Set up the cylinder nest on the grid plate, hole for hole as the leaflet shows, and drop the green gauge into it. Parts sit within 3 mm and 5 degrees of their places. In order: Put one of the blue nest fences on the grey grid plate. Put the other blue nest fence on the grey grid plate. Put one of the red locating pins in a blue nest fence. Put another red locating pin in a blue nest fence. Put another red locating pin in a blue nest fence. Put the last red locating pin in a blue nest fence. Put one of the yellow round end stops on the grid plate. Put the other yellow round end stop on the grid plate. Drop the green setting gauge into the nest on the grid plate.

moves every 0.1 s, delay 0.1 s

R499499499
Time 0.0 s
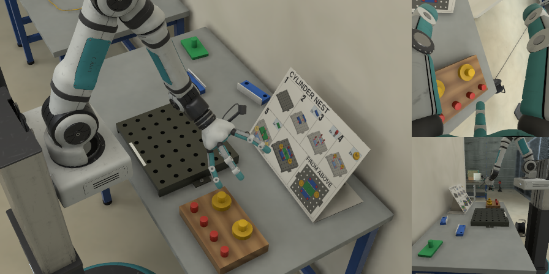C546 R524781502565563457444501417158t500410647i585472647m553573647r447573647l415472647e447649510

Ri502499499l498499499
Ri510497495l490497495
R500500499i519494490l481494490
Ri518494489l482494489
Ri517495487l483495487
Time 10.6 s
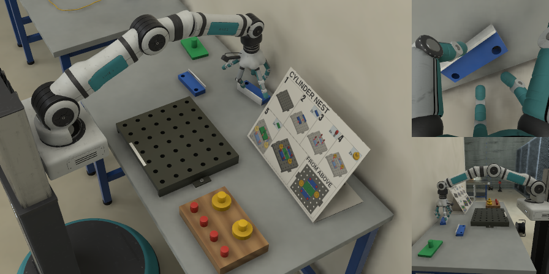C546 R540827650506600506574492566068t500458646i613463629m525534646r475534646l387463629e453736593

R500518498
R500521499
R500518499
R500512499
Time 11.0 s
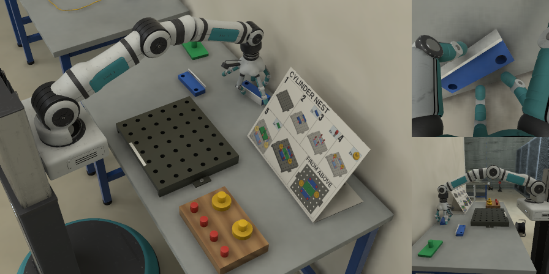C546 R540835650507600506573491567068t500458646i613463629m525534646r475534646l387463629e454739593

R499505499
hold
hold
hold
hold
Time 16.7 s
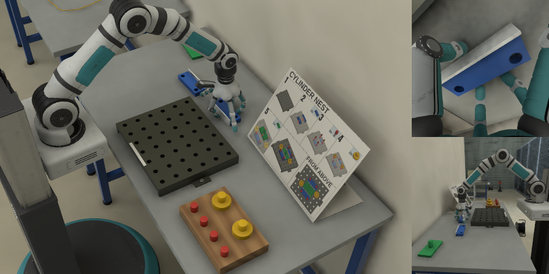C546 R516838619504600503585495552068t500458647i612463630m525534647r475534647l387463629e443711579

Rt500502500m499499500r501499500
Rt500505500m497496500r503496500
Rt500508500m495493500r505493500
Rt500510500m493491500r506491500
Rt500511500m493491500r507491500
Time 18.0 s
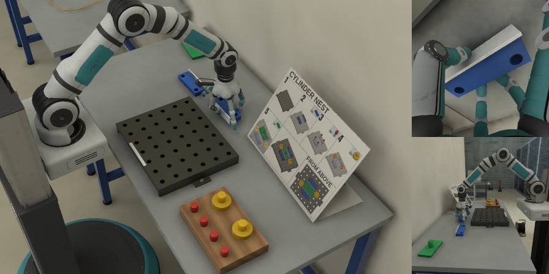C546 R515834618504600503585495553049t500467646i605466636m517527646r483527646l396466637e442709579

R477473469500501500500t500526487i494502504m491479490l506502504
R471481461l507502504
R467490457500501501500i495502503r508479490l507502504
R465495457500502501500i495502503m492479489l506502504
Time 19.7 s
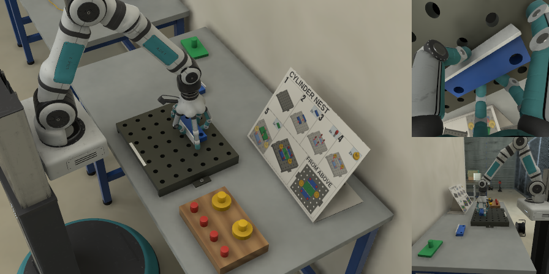C546 R485826584504600501587496549048t500466646i589471645m518526646r483526645l411471645e418689560

R499501499
R499502499
hold
hold
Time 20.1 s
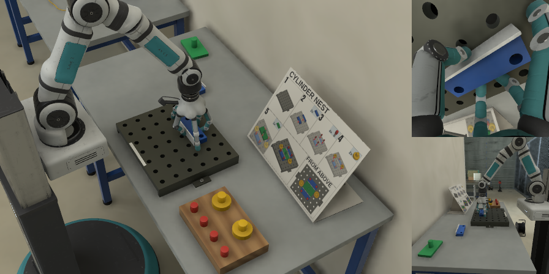C546 R485828584503600500587497549049t500466646i589471645m518526646r482526645l411471645e419689561

Rm496478491r504479491
hold
R500500499t500521490m494486494r506486494
Rt500508497m499494498r501494498
Rt500499500m500501500r499500500
Rr499501500
Rm501501500
R499500499t500500499r499501500
Rt500498500i503499499m503503500r497503500l497499499
Rt500494500i510497495m506506500r494506500l490497495
Rt500494500i513496493m506506500l485495491
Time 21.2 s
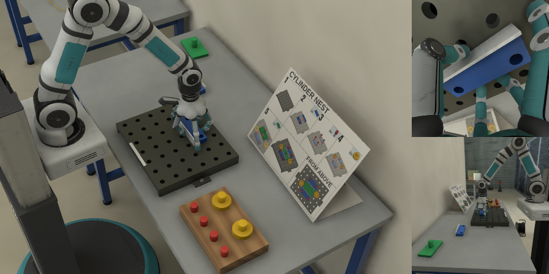C546 R485828584503600500587497549055t500463646i589471645m519528646r481529646l410471645e420689561

Rt500497500i513496492r496504501l485495490
R499498499i512496491m501502501l488496491
R499491499i510497492l491497493
R500483499i508498494l494498495
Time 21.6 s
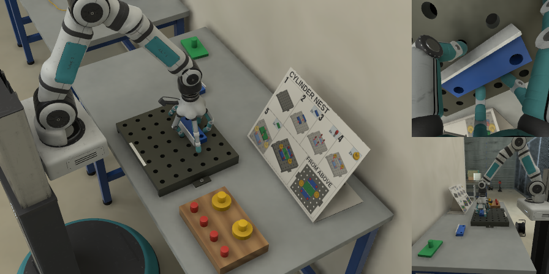C546 R485828584503600500587497549068t500458647i604466636m525534646r476534646l394466635e420689561

R502474501
R505469504i502499498
R511466510
R516467514
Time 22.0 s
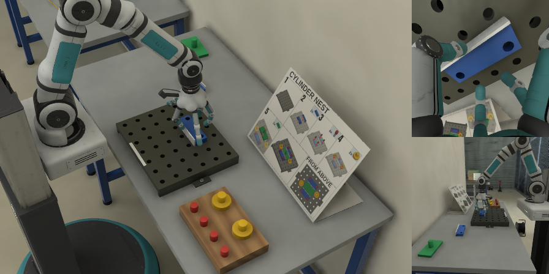C546 R486818585503600501587497549068t500458647i612464630m524534647r475534647l388464630e414687559

R515473513l500500499
R511482508
R505491503l499499499
Rl498499498
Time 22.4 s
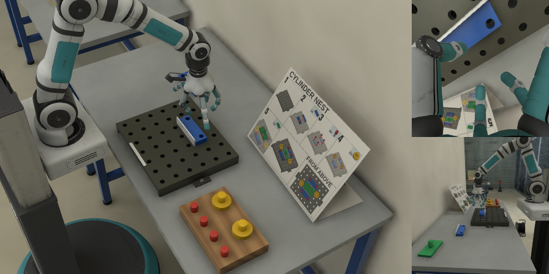C546 R492807590503600500587497550068t500458647i612463629m524534647r475534647l390464631e412686559

R499499499l496499496
Rl498499498
B500501500
B499509500
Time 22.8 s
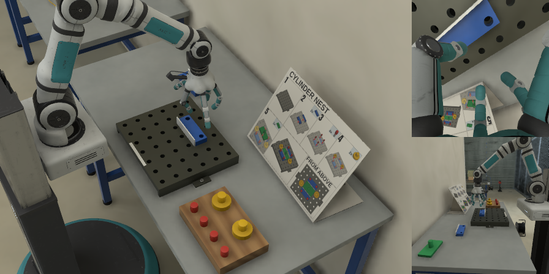C546 R493806591503600500587497550068t500458647i613463629m524534647r475534647l387463629e412686559

B497521500
B496530500
B496529500
B497518500
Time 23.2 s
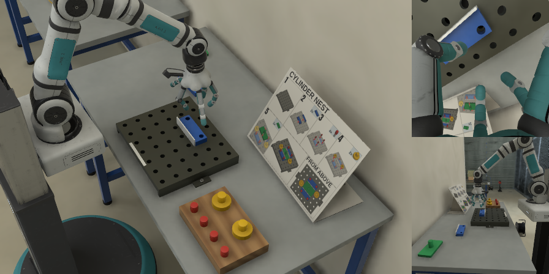C546 R488806596503600501587497549068t500458647i613463629m524534647r475534647l387463629e407686565

R502500497501500500500
R503500495
hold
hold
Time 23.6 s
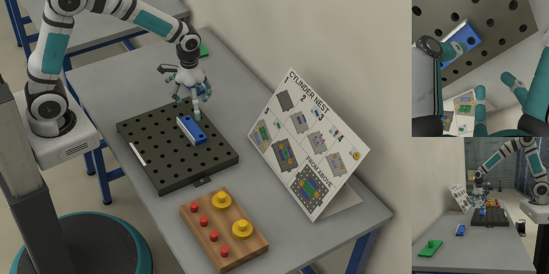C546 R485806599503600501587497549068t500458647i613463629m524534647r475534647l387463629e404686568

hold
hold
hold
R501500500
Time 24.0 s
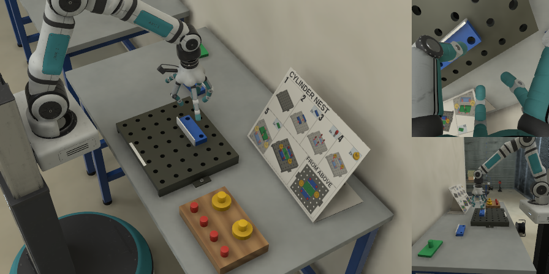C546 R485806600503600501587497550068t500458647i613463629m524534647r475534647l387463629e404686568

R508502507501499497500
R517506515503498495500
R526509523504497492500
R533511529504496490500
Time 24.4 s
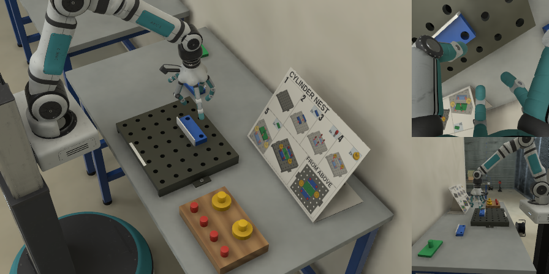C546 R489808603507600503586493551068t500458647i613463629m524534647r475534647l387463629e407687570

R536512531504496490500
R536513531504496492500
R536513532503496494500
R536512532502496496500
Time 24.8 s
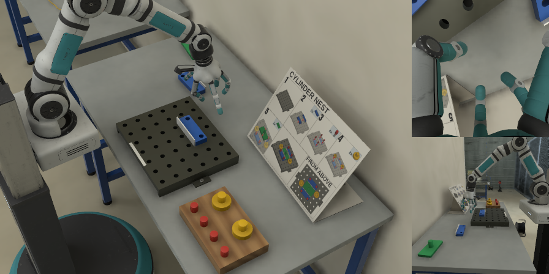C546 R504813617519598509581480555068t500458647i613463629m524534647r475534647l387463629e417693576

R537512532500496498500
R537512532499495501500
R536512532498496504500
R536511530497496505500
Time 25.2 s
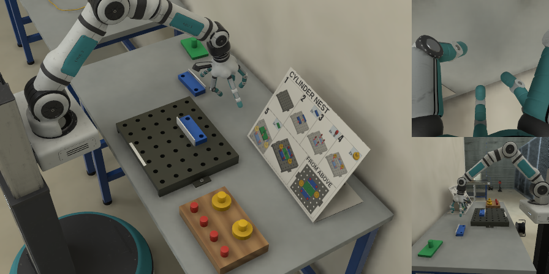C546 R520819631520598510577478560068t500458647i613463629m524534647r475534647l387463629e430705585

R531510527497496506500
R526508522498497506500
R523506519498498505500
R521505517498498504500
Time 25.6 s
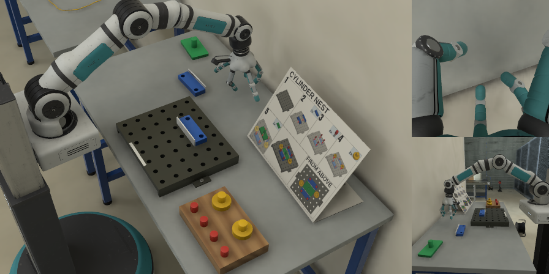C546 R533824644510599506575489565068t500458647i613463629m524534647r475534647l387463629e443725594

R517505515498498504500
R510503508
R503501502
hold
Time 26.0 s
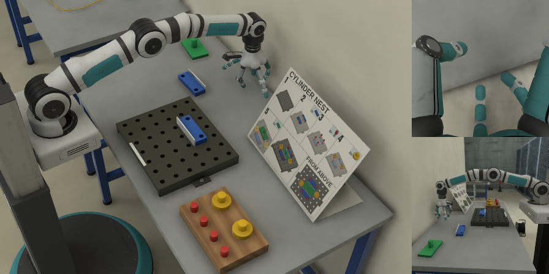C546 R540827650503600503574496567068t500458647i613463629m524534647r475534647l387463629e450744599

hold
hold
R500499499 B497505500
B491515500
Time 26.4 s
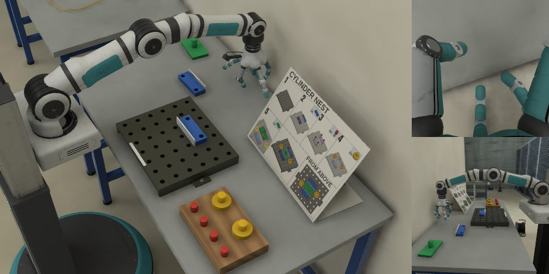C546 R540826650504600503574495567068t500458647i613463629m524534647r475534647l387463629e450744599

B485526500
B479536500
B476542500
B475543499
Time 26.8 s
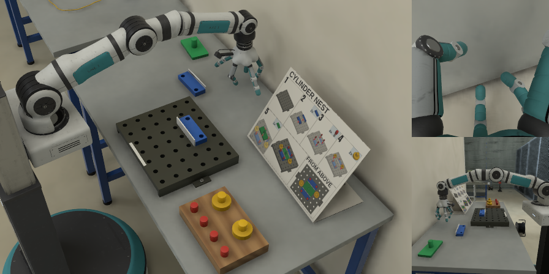C546 R530826655504600504574495567068t500458647i613463629m524534647r475534647l387463629e440743604

B476540499
B480533500
B486523500
B493512500
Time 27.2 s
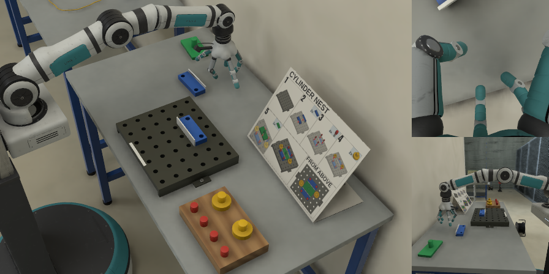C546 R512826664504600503574495567068t500458647i613463629m524534647r475534647l387463629e422744612

hold
hold
hold
hold
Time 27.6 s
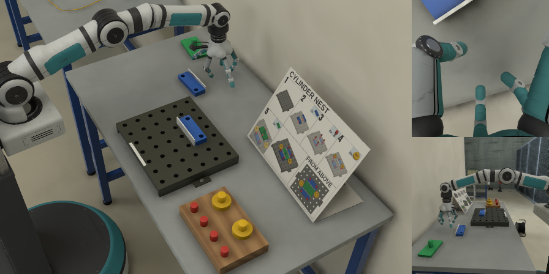C546 R509827665504600504574495567068t500458647i613463629m524534647r475534647l387463629e419744614

hold
hold
hold
R491499497501501498500
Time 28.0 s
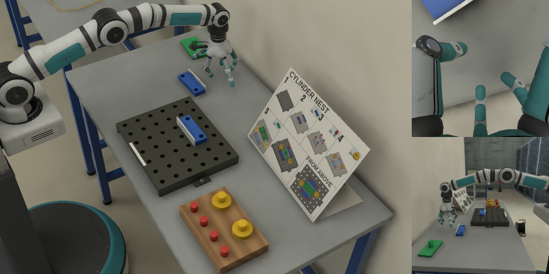C546 R509826665504600504574495567068t500458647i613463629m524534647r475534647l387463629e419744614

R483498496503503496500
R475496494504504495500
R470497492503505495500
R465497492503506495500
